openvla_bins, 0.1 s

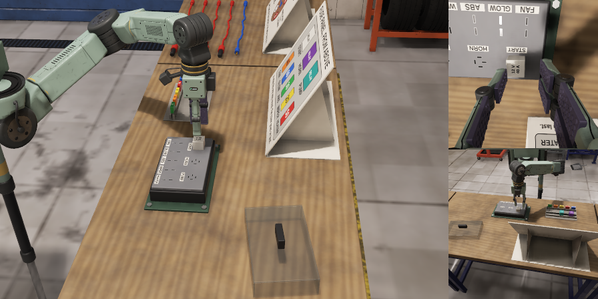R -65 -65 1425, 2 82 58, 6 -58 82, 42. Base. Camera 1757, -2 -82 -58

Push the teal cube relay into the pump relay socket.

128 125 132 128 121 123 89 128 128 128
